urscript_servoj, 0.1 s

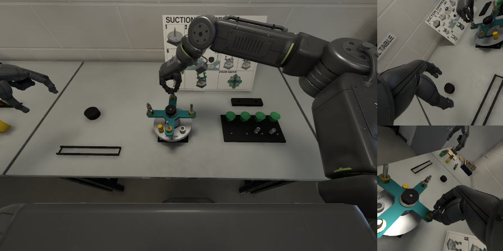R joints 94 22 -89 91 109 -58 -26, 487 61 155, 0 1 -100, 0 100 1, 7, tips 12 28 105, 20 47 106, 5 48 106, -8 35 50, -18 34 45. L joints 126 103 -100 121 100 -79 -4, 381 400 222, 0 0 -100, -91 42 0, 64, tips 12 -1 105, 20 -78 105, 5 -78 105, -9 -34 56, -18 -33 50. Torso joints 686. Base. Head 0 57. Camera 123 2 493, 54 0 -84, 0 -100 0
servoj([1.6408, 0.3866, -1.5525, 1.5817, 1.9006, -1.0121, -0.4464]) # right
rq_move(233) # right
set_thumb([0.012, 0.028, 0.105]) # right
set_index([0.020, 0.047, 0.106]) # right
set_middle([0.005, 0.048, 0.106]) # right
set_ring([-0.008, 0.035, 0.050]) # right
set_little([-0.018, 0.034, 0.045]) # right
servoj([2.2023, 1.7906, -1.7411, 2.1123, 1.7400, -1.3767, -0.0677]) # left
rq_move(52) # left
set_thumb([0.012, -0.001, 0.105]) # left
set_index([0.020, -0.078, 0.105]) # left
set_middle([0.005, -0.078, 0.105]) # left
set_ring([-0.009, -0.034, 0.056]) # left
set_little([-0.018, -0.033, 0.050]) # left
set_torso([0.686])
set_base([0.000, 0.000, 0.0000])
set_head([0.0010, 0.9990])

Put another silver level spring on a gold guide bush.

servoj([1.6299, 0.3873, -1.5573, 1.5838, 1.8910, -1.0027, -0.4480]) # right
rq_move(255) # right
set_thumb([0.012, 0.034, 0.103]) # right
set_index([0.020, 0.044, 0.105]) # right
set_middle([0.005, 0.044, 0.104]) # right
set_little([-0.018, 0.035, 0.045]) # right
rq_move(51) # left
set_index([0.019, -0.078, 0.105]) # left
set_base([0.000, 0.000, -0.0001])
